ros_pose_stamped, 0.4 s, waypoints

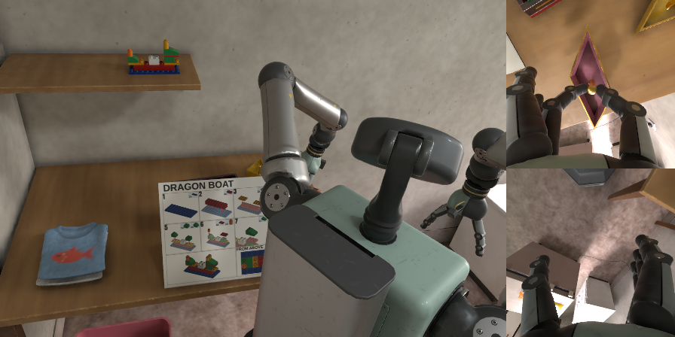R 485 -26 216, 0 0 -100, 0 100 0, 126, tips 0 -75 145, 23 74 147, 0 74 147, -23 74 147. L 444 503 91, -15 19 -97, 78 62 0, 10, tips 0 17 144, 23 -84 142, 0 -11 146, -23 -84 143. Base. Camera -514 -231 929, 59 60 -55, 75 -66 8
right_pose: {position: {x: 0.4847, y: -0.0259, z: 0.2165}, orientation: {x: 0.000, y: -1.000, z: 0.001, w: 0.001}}
right_gripper: {position: 0.1261}
right_thumb: {thumb_x: 0.0000, thumb_y: -0.0753, thumb_z: 0.1451}
right_index: {index_x: 0.0230, index_y: 0.0737, index_z: 0.1467}
right_middle: {middle_x: 0.0000, middle_y: 0.0737, middle_z: 0.1467}
right_ring: {ring_x: -0.0230, ring_y: 0.0737, ring_z: 0.1467}
left_pose: {position: {x: 0.4441, y: 0.5033, z: 0.0912}, orientation: {x: -0.433, y: -0.893, z: -0.053, w: 0.109}}
left_gripper: {position: 0.0103}
left_thumb: {thumb_x: 0.0000, thumb_y: 0.0168, thumb_z: 0.1444}
left_index: {index_x: 0.0230, index_y: -0.0839, index_z: 0.1423}
left_middle: {middle_x: 0.0000, middle_y: -0.0112, middle_z: 0.1461}
left_ring: {ring_x: -0.0230, ring_y: -0.0842, ring_z: 0.1426}
base: {forward: 0.0000, left: 0.0000, turn_left: 0.000}

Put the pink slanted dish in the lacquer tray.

right_pose: {position: {x: 0.4845, y: -0.0261, z: 0.2166}, orientation: {x: 0.000, y: -1.000, z: 0.001, w: 0.001}}
right_index: {index_x: 0.0230, index_y: 0.0736, index_z: 0.1468}
right_middle: {middle_x: 0.0000, middle_y: 0.0736, middle_z: 0.1468}
right_ring: {ring_x: -0.0230, ring_y: 0.0736, ring_z: 0.1468}
left_pose: {position: {x: 0.4429, y: 0.5099, z: 0.1037}, orientation: {x: -0.433, y: -0.893, z: -0.053, w: 0.110}}
left_gripper: {position: 0.0000}
left_thumb: {thumb_x: 0.0000, thumb_y: 0.0071, thumb_z: 0.1406}
left_index: {index_x: 0.0230, index_y: -0.0778, index_z: 0.1451}
left_middle: {middle_x: 0.0000, middle_y: 0.0033, middle_z: 0.1399}
left_ring: {ring_x: -0.0230, ring_y: -0.0830, ring_z: 0.1432}
